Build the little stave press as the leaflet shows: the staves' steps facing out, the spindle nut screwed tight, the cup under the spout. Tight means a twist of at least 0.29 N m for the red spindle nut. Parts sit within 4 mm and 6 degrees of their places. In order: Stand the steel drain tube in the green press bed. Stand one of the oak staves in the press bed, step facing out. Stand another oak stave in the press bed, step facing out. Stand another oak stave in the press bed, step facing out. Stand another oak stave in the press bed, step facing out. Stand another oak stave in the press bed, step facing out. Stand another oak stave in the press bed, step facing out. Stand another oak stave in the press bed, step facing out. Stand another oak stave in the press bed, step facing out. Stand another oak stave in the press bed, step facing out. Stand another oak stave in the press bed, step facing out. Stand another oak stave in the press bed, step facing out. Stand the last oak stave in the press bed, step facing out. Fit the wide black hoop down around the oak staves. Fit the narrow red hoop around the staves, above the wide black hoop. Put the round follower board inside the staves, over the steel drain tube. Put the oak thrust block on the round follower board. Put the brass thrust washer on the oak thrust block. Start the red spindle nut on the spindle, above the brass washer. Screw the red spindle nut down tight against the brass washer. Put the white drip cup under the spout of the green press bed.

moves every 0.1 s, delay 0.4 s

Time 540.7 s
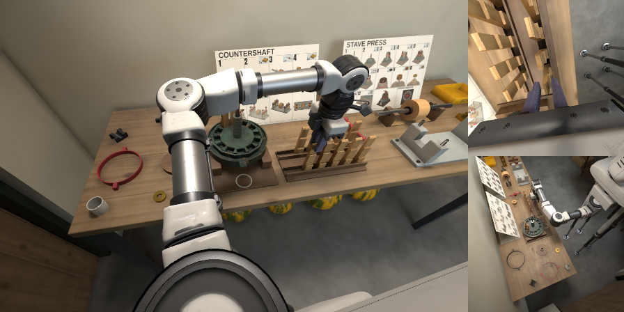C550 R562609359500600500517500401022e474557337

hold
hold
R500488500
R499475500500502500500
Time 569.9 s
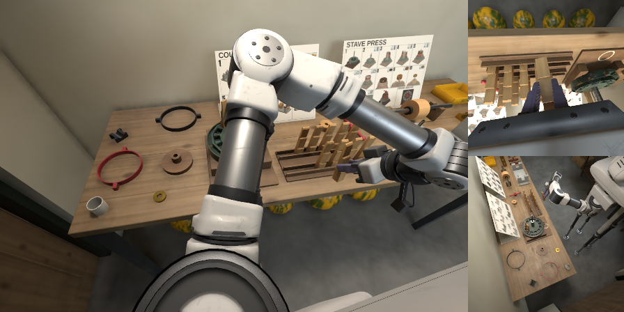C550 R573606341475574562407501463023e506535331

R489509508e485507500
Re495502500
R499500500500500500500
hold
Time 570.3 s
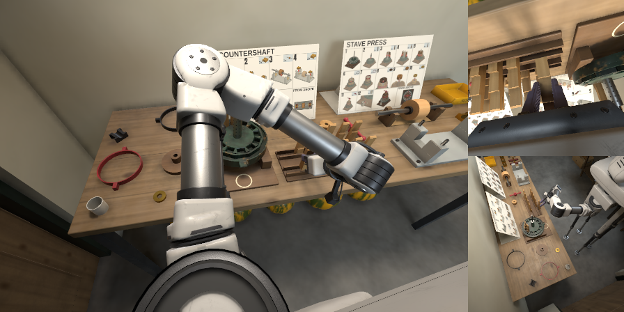C550 R555614354487565575402501482023e483542334

R500500500
R501503500500499501500
R501507500500499502500
R501509500
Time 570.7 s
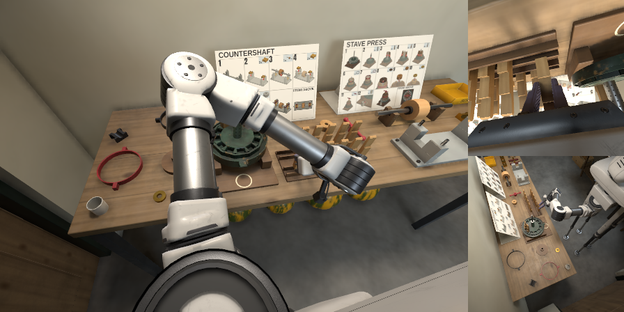C550 R552617356489564576401501484023e478544334

R500509500
R500509500
R500513500
R500516500
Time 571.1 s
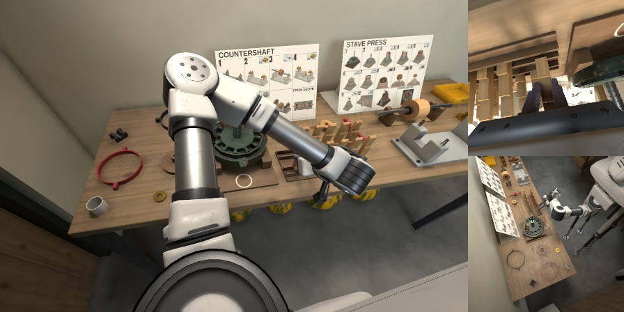C550 R552618356487564576401500484023e480545335

R500509500
R500503500
R500501500
hold
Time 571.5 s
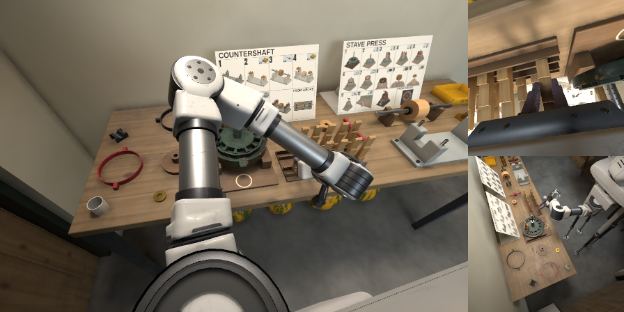C550 R552620356487563577401499484023e482547336

hold
R500500500500500500521
hold
hold
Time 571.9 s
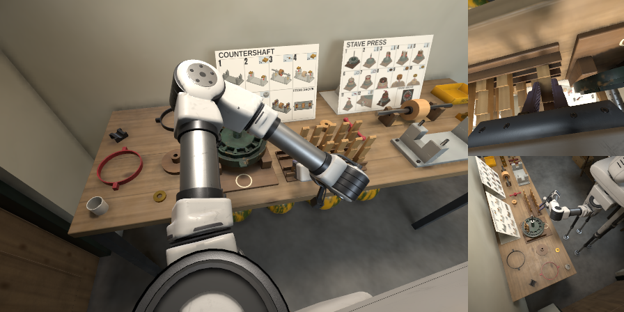C550 R552624356487564576401499484023e482549336

hold
hold
hold
R500499499
R501491493
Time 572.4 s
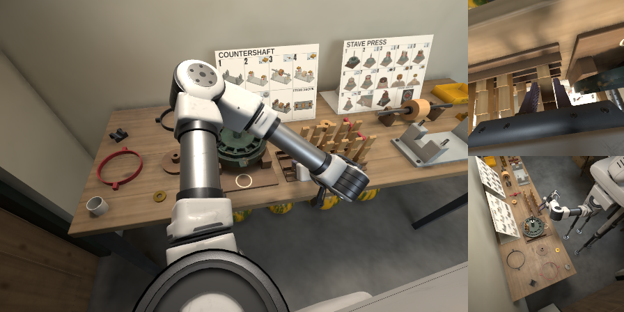C550 R552624356487564576401499484036e482549336

R502481486499499500500
R503473482498497500500
R502471482496492499500
R500475487492484498500
R497479493488476496478e503504502
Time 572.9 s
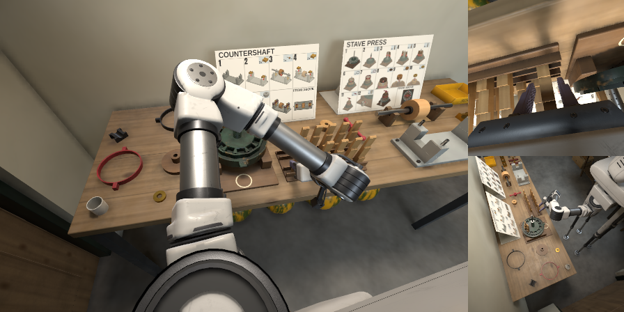C550 R552623355487564576401499484044e482548336

R496481497485472494500e502506502
R497481497485471493500e501491497
R498482498487471491500e500489496
R499483499488471490500e496496498
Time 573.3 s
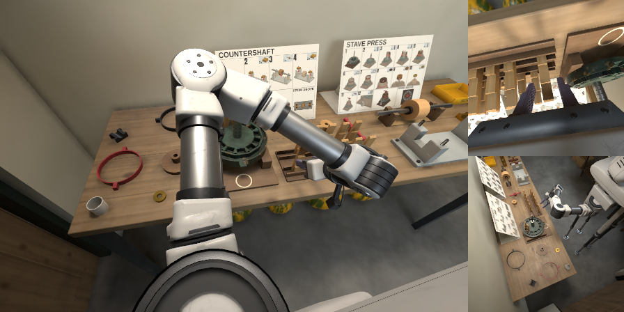C550 R553612348480569570404500472044e484543335

R499486503489471489500
R499488506490471488500
R499491508492472486500
R500494511493472485500
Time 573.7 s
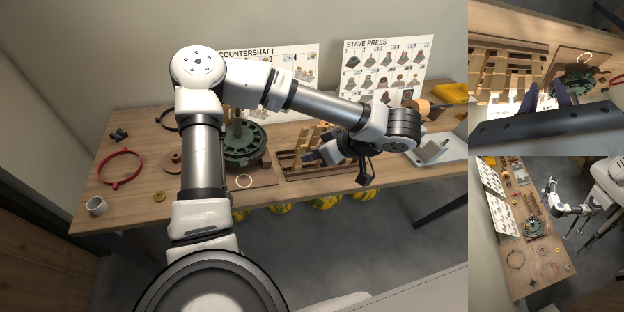C550 R552604347465583543423500437024e484542334

R500496515495471485500
R500499517496471485500
R501502516498473485500
R501504514499475486500
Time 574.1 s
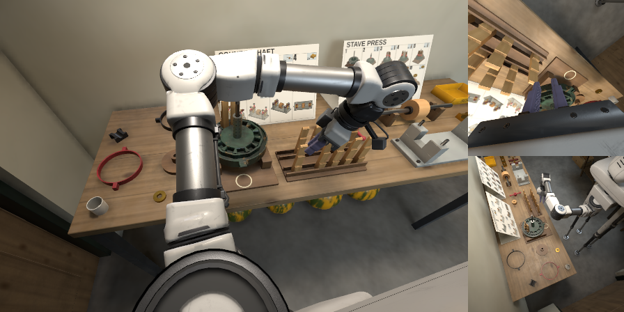C550 R551599348468593518450500413022e479544334

R501506510500480489500
R501507506501485492500
R501506502
R500502500500498498500
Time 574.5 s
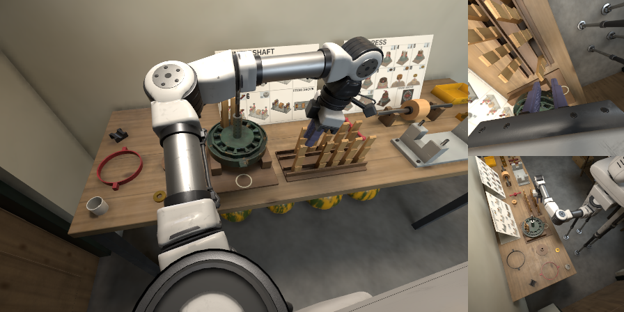C550 R551598355488599501494500400022e471549334

hold
R500500500500500500500
R500501500
R501506500
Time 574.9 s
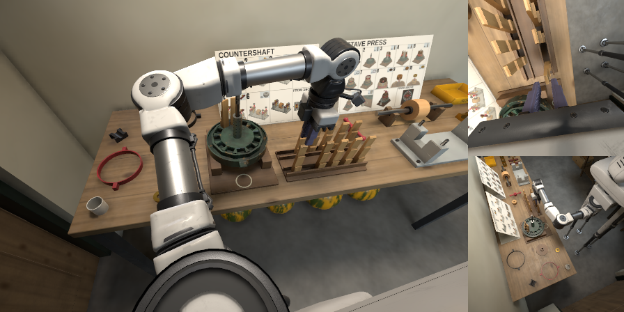C550 R552600358500600500517500401022e466552333

R501511499500501500500
R501515499
R500516500500501500500
R500514500
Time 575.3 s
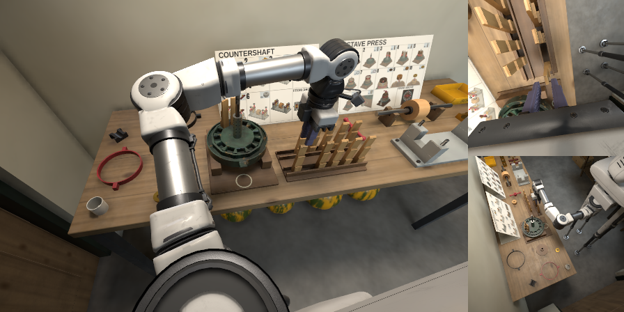C550 R552601358500600500517500401022e466552333

R500510500
hold
R500502500
hold
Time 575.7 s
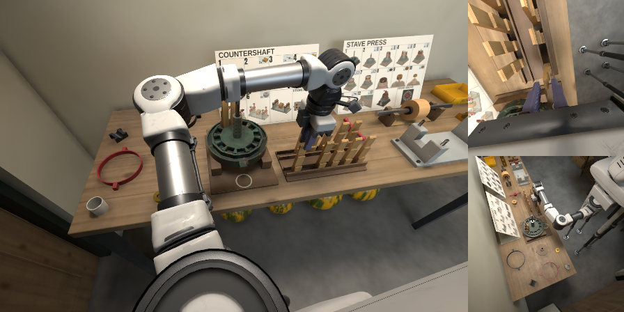C550 R552606357500600500516500401022e466555334

R500500499500500500478
hold
R500500500
hold
hold
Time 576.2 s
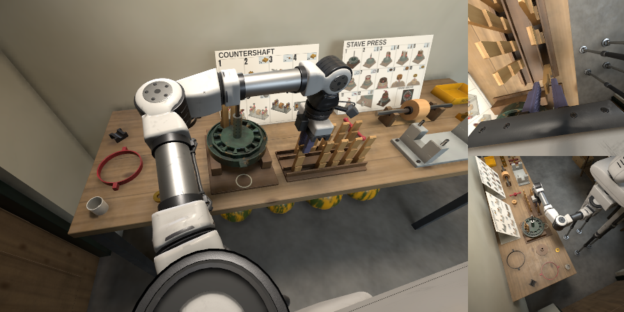C550 R552609358500600500515500401022e465556334

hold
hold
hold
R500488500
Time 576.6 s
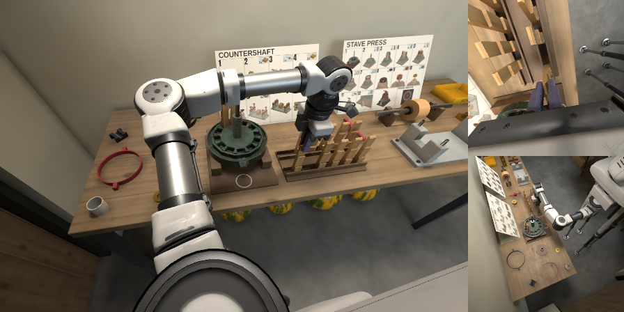C550 R552609357500600500515500401008e465556334

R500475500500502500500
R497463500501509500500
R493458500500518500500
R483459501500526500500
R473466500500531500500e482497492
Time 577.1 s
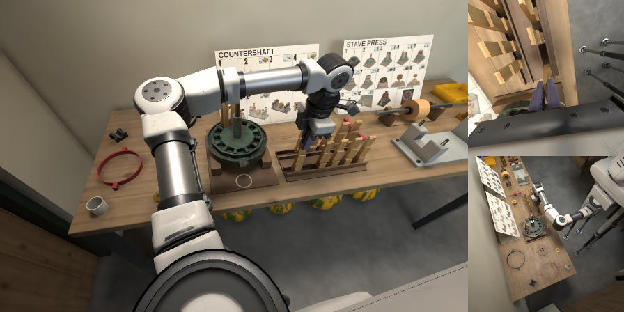C550 R552606357500600500515500401007e465555333

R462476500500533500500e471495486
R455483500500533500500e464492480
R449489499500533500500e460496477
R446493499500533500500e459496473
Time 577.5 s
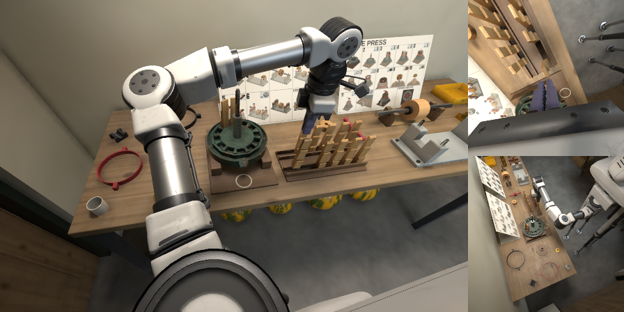C550 R547589357500600500487500401000e464549331

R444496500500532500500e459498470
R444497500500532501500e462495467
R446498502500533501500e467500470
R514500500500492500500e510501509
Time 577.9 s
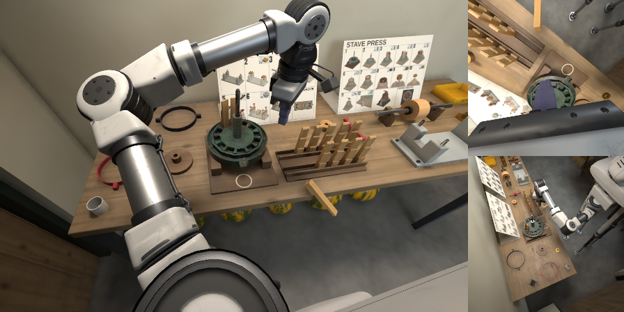C550 R531583357501600500447500415000e450547324

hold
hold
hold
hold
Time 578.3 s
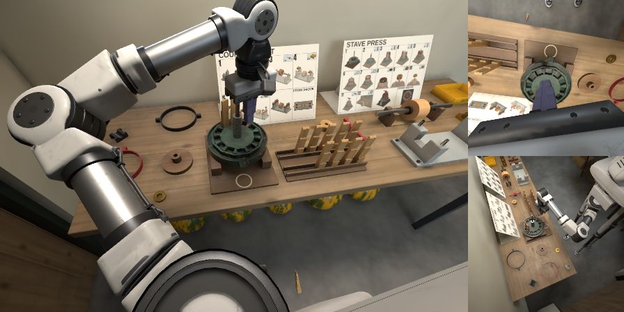C550 R508582357500600500415500448000e434546311

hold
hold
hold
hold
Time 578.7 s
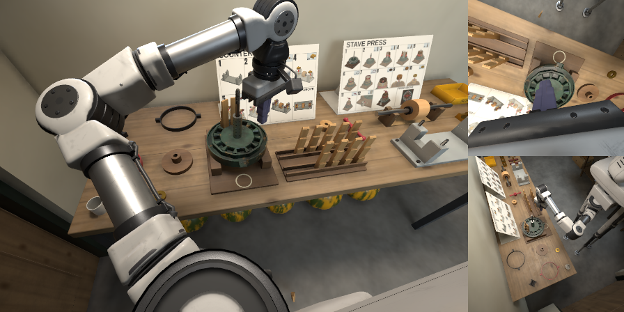C550 R517582357501600500426501433000e440547317

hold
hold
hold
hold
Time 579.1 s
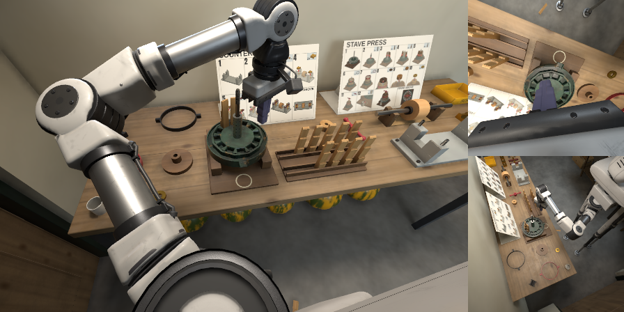C550 R517582357501600500426501433000e440547316

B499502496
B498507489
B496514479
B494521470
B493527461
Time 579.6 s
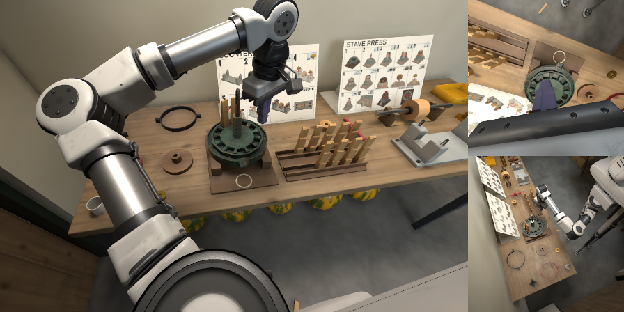C550 R517582357501600500426500433000e440547316

B492532453
B491536446
B490540441
B489542438
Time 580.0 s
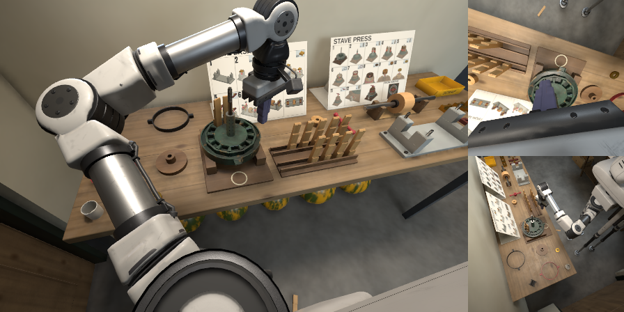C550 R517582357501600500426500433000e439547316

B489543436
B489544435
B490543436
B490542439
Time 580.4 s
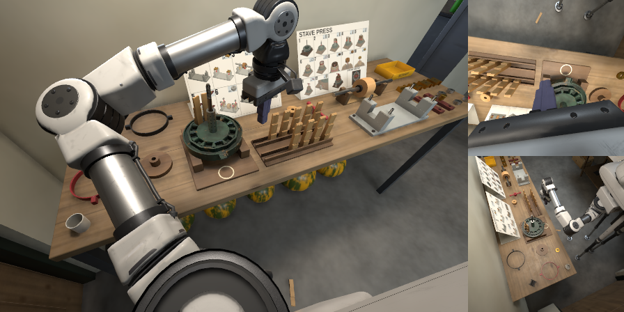C550 R517582357500600500426500433000e439547316

B491539443
B491535448
B492530454
B493525462
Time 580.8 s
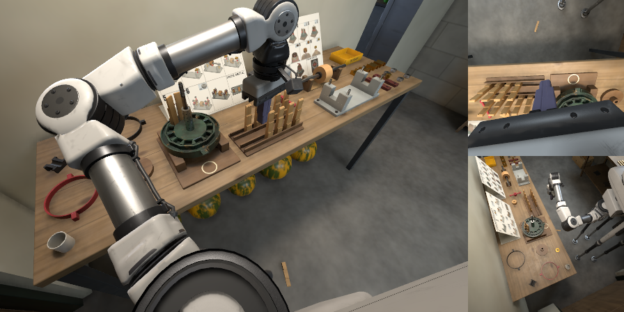C550 R517582357500600500426500433000e439547316

B495519471
B496513481
B498506491
hold
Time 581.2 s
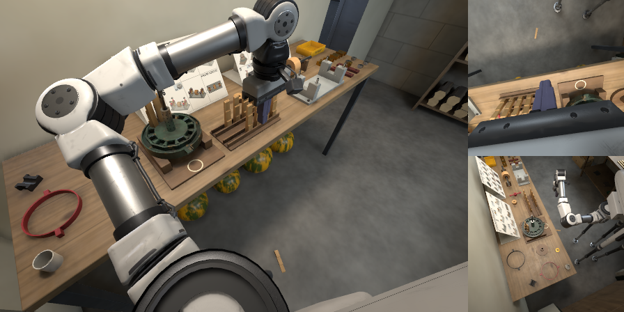C550 R517582357500600500426500433000e439547316

hold
hold
hold
R510508496499496500540
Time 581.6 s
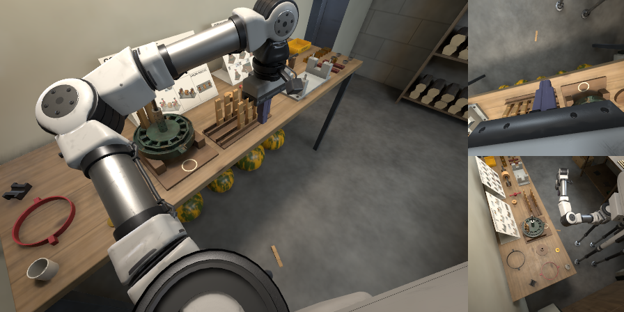C550 R517582357501600500426501433000e440547317

R522517493499490499540
R536528489498485498540
R544534486498481497540
R550538484498479497500
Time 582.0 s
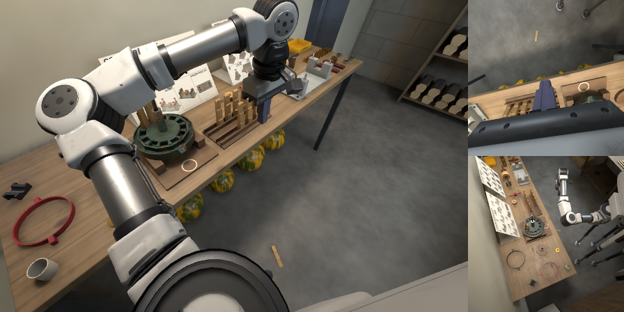C550 R517582357501600500427501432000e440547316

R551539484498477497500
R551540483498477497500
R551540483498478496500
R551540484499478496500
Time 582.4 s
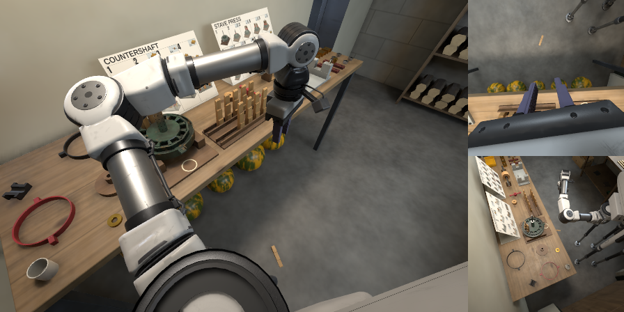C550 R533594352503600498444500417042e446549322

R551541485499477496500
R549543485499476496500
R546546486500475495500
R542549487501473494500
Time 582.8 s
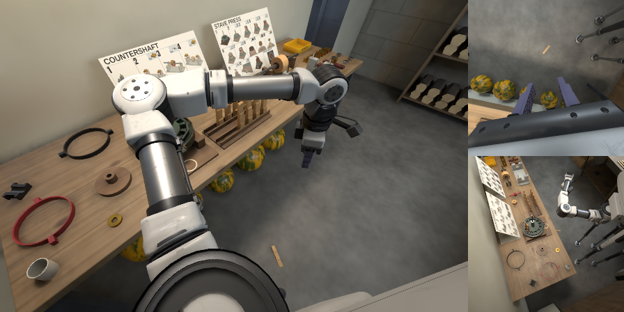C550 R554611345508600497473500404046e459552330

R538553488501472493500
R531557490501471493500
R525560492502469493500e524537506
R518562495504468493500
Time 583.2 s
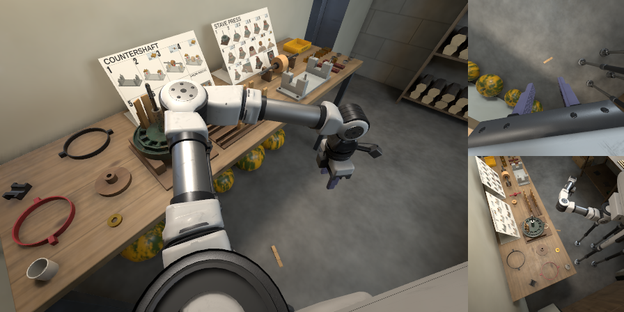C550 R574629340514599501508500400046e474558337

R511564496505468493500
R503566499506468493500
R497565501507468493500
R491564503508469494500
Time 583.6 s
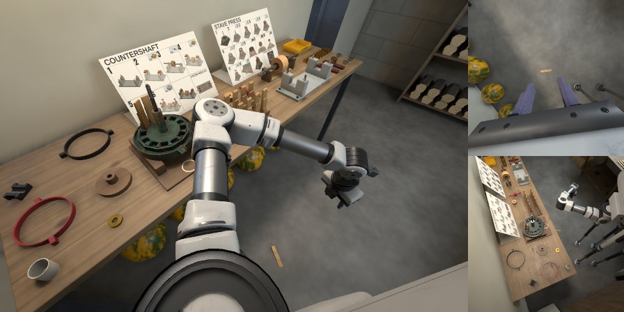C550 R585651337520598509544500410046e487571340

R486564504508469495500e506555487
R481563505509469496500e507555483
R479563505509470498500e508553479
R478562505510470499500e511551474
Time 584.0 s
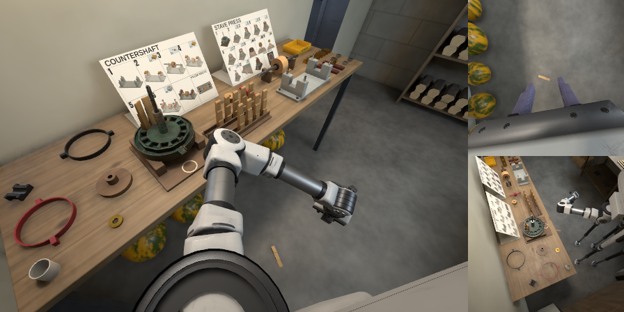C550 R587682336520593529582500443046e493592339

R477562505510470500500e514549471
R476561504510471500500e523539474
R476558503509473501500e529530475
R481546503507478502500e529521479
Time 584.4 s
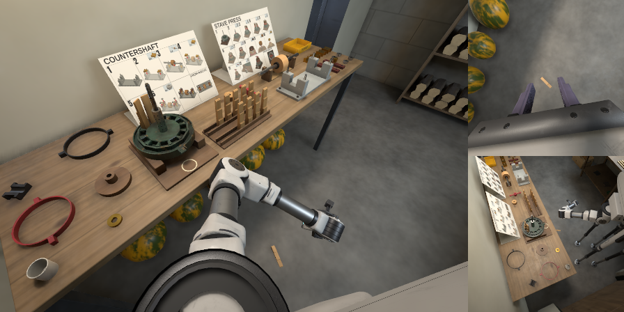C550 R581703338511589545597500478046e496612332

R487532502505484502500e524512485
R493516501e514505493
R497505500501497500500e504501498
hold
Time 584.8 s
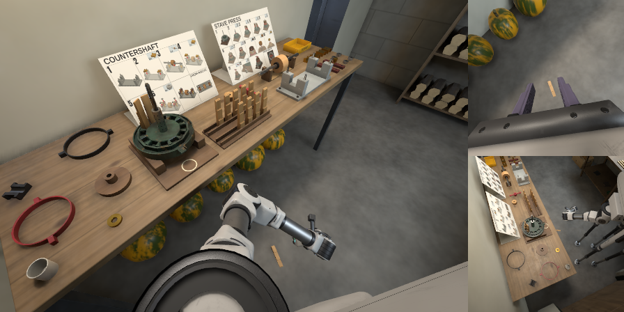C550 R570731339487581557597500523046e505629321

R500500500
hold
R500502500
R500505500e500504500
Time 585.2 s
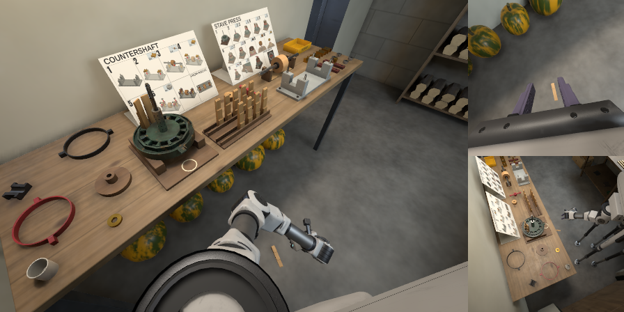C550 R568736340480579558595500533046e511632317

R500508500e500508501
R500511500e499512501
R500514500e499515500
R500518500e499518500
R500521500e500521500
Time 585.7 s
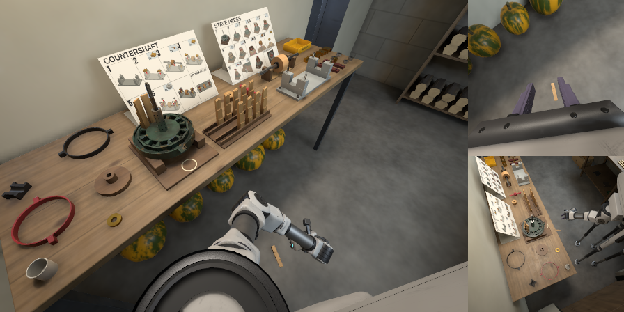C550 R568737340480579558594500533046e512632317

R500524500e501523499
R500527500e502524498
R500527500e501524498
R500525500e500524499
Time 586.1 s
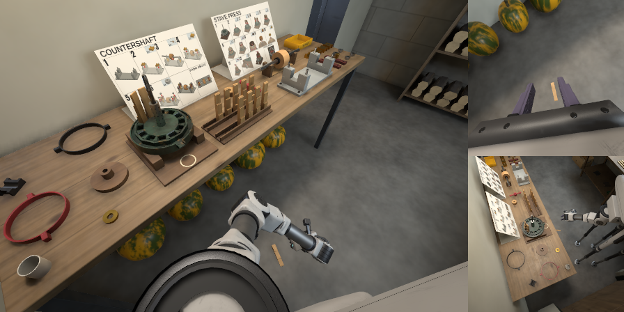C550 R568737340480579558594500533046e511631317

R500523500e500523500
R500522500e500522500
R500522500e500521500
R500520500e499521501
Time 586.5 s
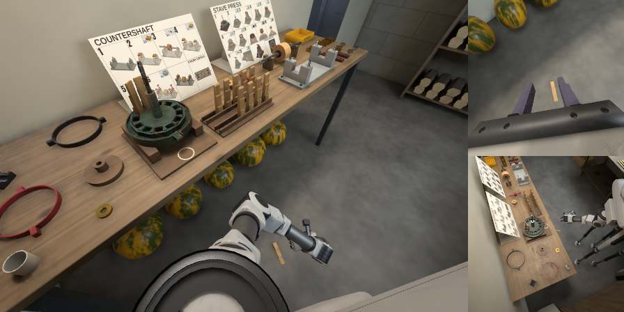C550 R568738340480579558594500533046e512632316

R500521500e499522501
R500522500e499522500
R500522500e500522500
R500522500e500522500
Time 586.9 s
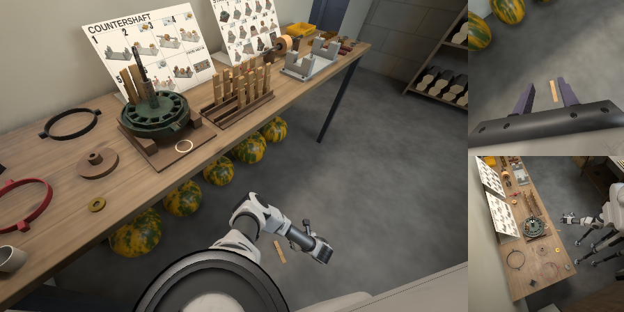C550 R568738340480579558594500533046e512632316

R500523500e500523500
R500523500e500523500
R500523500e500523500
R500522500e500522500
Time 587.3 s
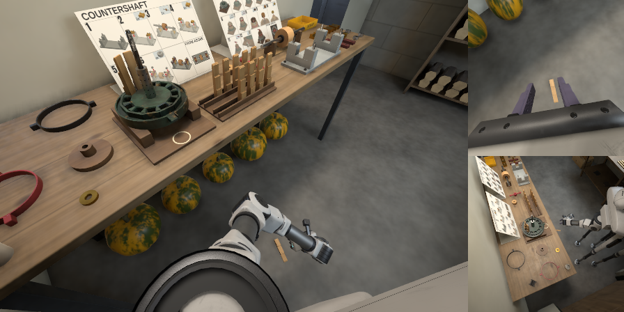C550 R568738340480579558594500533046e512632316

R500521500e500521500
R500521500e500521500
R500521500e499521501
R500522500e500522500
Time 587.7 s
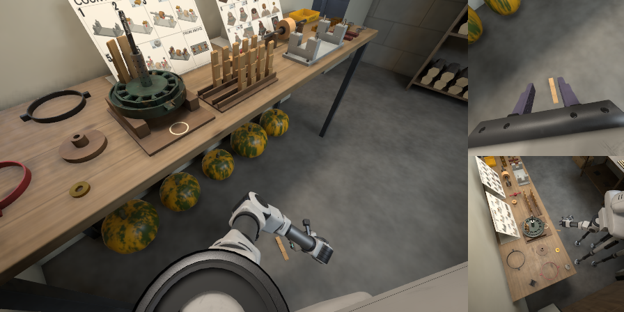C550 R568738340480579558594500533046e512632316

R500522500e500522500
R500523500e500522499
R500522500e500522500
R500522500e500522500
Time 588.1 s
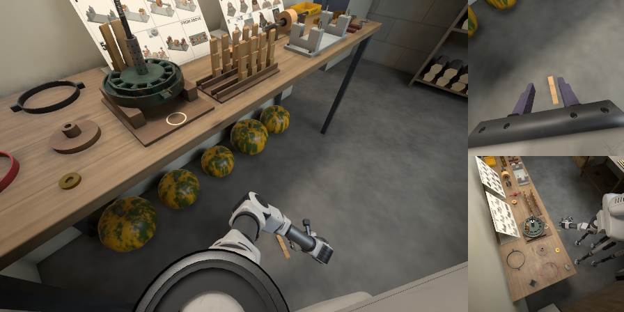C550 R568738340480579558594500533046e512632316

R500521500e499521501
R500521500e499522500
R500521500e500521500
R500522500e500521500
